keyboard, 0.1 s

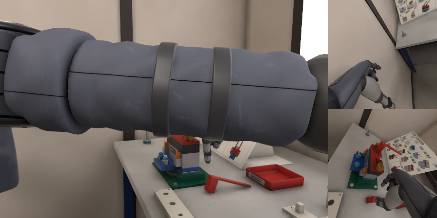R 110 214 668, 4 100 2, 18 -2 98, 20, tips 15 22 124, 15 70 125, 6 43 74, -10 40 66, -22 39 59. L -488 122 987, 0 100 0, -60 0 -80, 72, tips 15 12 123, 16 -105 124, 6 -44 74, -10 -40 66, -21 -39 60. Base. Camera 308, 0 15 99, 100 0 0

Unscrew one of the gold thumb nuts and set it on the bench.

R> a3 r4 w3 e4 index 1 -2 -1 L> x1
